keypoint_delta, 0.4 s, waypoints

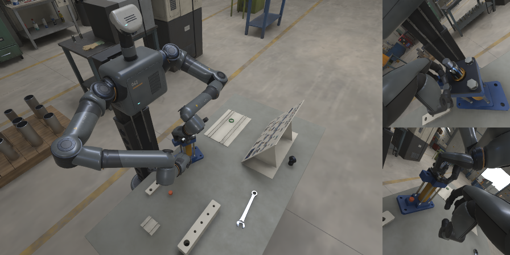R -88 865 606, 12 96 25, 42 -28 86, 11, tips 17 27 107, 26 66 109, 6 44 75, -13 40 66. L -94 855 763, -1 100 1, 81 1 -59, 4, tips 18 -31 107, 25 -57 108, 6 -45 63, -13 -42 57. Base. Camera 1839, -4 70 71, 100 6 0

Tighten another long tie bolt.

R500501501498501495502498503t499500500i501500500m500500500r500500500 L501501500494500502505500500t501485493i499514492m500500501r500500500 B500500500
